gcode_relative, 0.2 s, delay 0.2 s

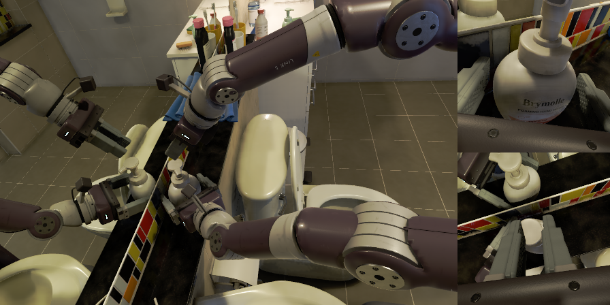R 734 -115 189, 61 -7 -79, -13 -99 -1, 22. L 745 -104 55, 68 -69 -24, -72 -70 0, 94. Camera 484 321 616, 21 -69 -69, -98 -17 -13

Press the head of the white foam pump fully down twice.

T1 G91 G1 X-26.9 Y-19.1 Z4.2 A0.0 B0.8 C0.0 S54.0
T2 G91 G1 X-19.5 Y18.9 Z10.0 A2.2 B1.9 C0.1 S94.0
